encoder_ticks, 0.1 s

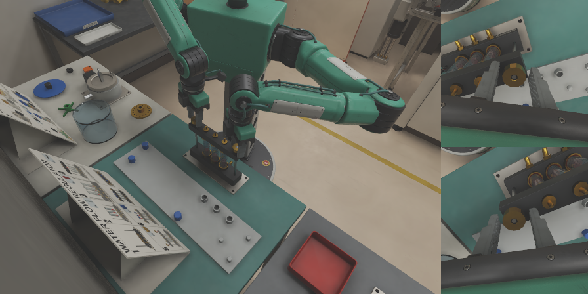R joints 144 -1 -132 107 -34 51 96, 462 36 184, 1 0 -100, 52 85 0, 40. L joints 97 48 -84 114 99 -99 -159, 513 209 179, 0 0 -100, 72 69 0, 40. Torso joints 594. Camera 1052 388 826, -60 -26 -75, -42 91 2
3689,2041,544,3267,1664,2632,3140,40,3152,2599,1097,3349,3175,927,235,40,594

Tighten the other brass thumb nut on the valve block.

3633,2088,604,3268,1567,2678,2892,40,3159,2600,1088,3349,3179,933,552,40,594
